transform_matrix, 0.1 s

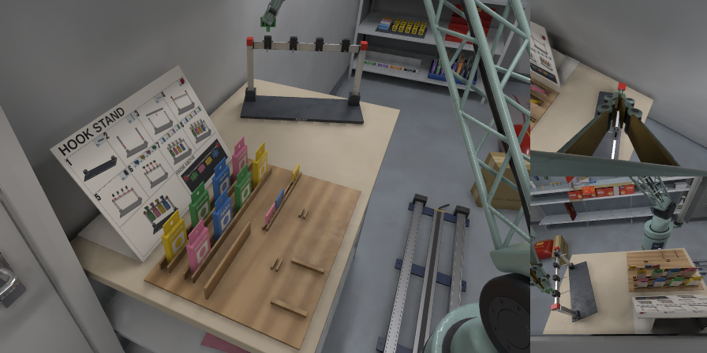R 784 -684 1162, 42 18 -89, 36 -93 -2, 3. Base. Camera 294 427 1529, 31 -70 -64, -91 -42 1
matrix: 0.833 0.356 0.424 0.784 0.310 -0.934 0.176 -0.684 0.459 -0.015 -0.888 1.162; gripper: 0.003
base: 0.000 0.000 0.000

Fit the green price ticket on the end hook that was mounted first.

matrix: 0.827 0.351 0.439 0.788 0.308 -0.936 0.170 -0.690 0.471 -0.005 -0.882 1.154; gripper: 0.000
